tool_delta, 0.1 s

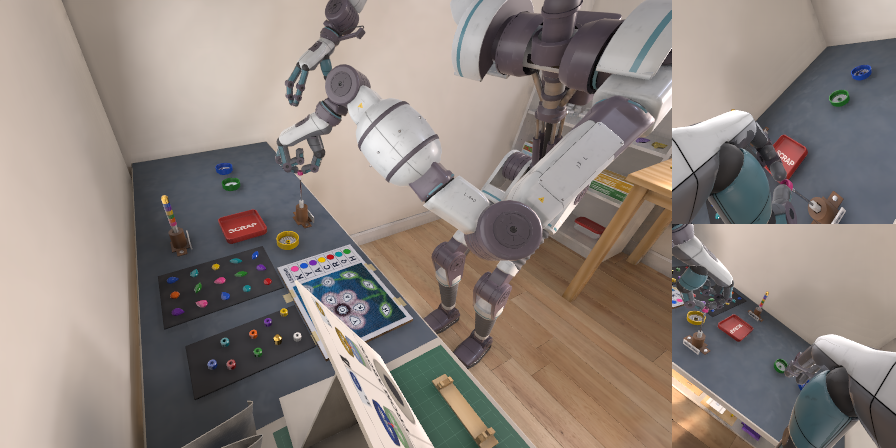R -64 295 1092, 0 100 0, -83 0 -55, 119, tips 21 -13 152, 30 130 154, 6 130 155. L -85 403 767, 0 100 0, 100 0 7, 0, tips 24 -43 134, 27 -71 136, 9 -56 79. Base. Camera 557, 2 59 81, 100 -3 0

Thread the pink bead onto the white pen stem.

R500500500 L500500503t501492496i501507496m500500500 B500500500
